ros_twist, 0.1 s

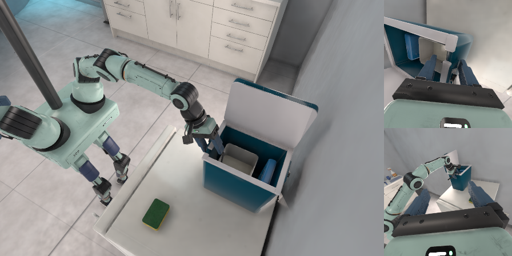R 193 -252 446, 76 64 -13, 64 -77 -6, 94. L 648 56 215, 50 -2 -87, -87 2 -50, 54. Camera 761 -360 877, -26 55 -79, 89 45 3

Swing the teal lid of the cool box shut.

right_twist: {linear: {x: 0.000, y: 0.000, z: 0.000}, angular: {x: 0.00, y: 0.00, z: 0.00}}
right_gripper: {position: 0.094}
left_twist: {linear: {x: -0.061, y: 0.002, z: 0.138}, angular: {x: 0.00, y: 0.00, z: 0.00}}
left_gripper: {position: 0.054}
